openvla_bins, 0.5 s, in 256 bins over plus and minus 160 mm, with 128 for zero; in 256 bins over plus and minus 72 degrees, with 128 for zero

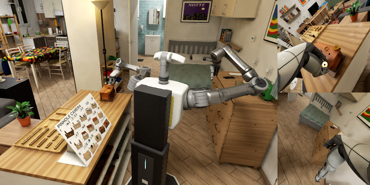R 608 -133 1428, 0 91 42, 49 -37 79, 104, tips 9 -10 133, 25 112 135, 7 113 135, -11 113 131. L -271 -96 1827, 0 90 43, 58 -35 74, 16, tips 16 -33 134, 26 -65 135, 7 -66 135, -11 -46 60. Base. Camera 808, 0 -91 -42

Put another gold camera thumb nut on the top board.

128 128 128 128 128 128 255 128 128 128 128 128 128 128 128 128 128 128 128 129 127 129 128 136 132 2 128 130 129 128 127 128 128 127 128 128 128 128 128 128 128
